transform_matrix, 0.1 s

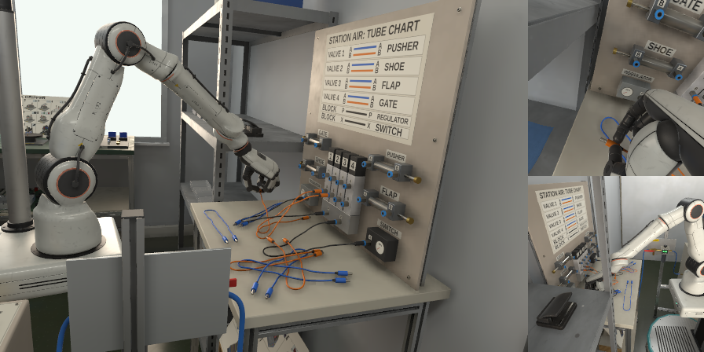R 688 161 920, 9 26 -96, 92 -39 -2, 0, tips 25 54 154, 26 79 156, 9 64 89, -15 62 79, -32 59 72. Base. Camera 74 -988 1311, 46 85 -24, 88 -46 8
matrix: 0.377 0.922 0.086 0.688 0.885 -0.387 0.260 0.161 0.273 -0.022 -0.962 0.920; gripper: 0.000; thumb: 0.025 0.054 0.154; index: 0.026 0.079 0.156; middle: 0.009 0.064 0.089; ring: -0.015 0.062 0.079; little: -0.032 0.059 0.072
base: 0.000 0.000 0.000

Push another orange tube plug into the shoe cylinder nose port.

matrix: 0.498 0.862 0.095 0.698 0.810 -0.502 0.302 0.159 0.308 -0.073 -0.948 0.930; thumb: 0.026 0.062 0.150; index: 0.028 0.071 0.152; ring: -0.014 0.062 0.079; little: -0.031 0.060 0.073
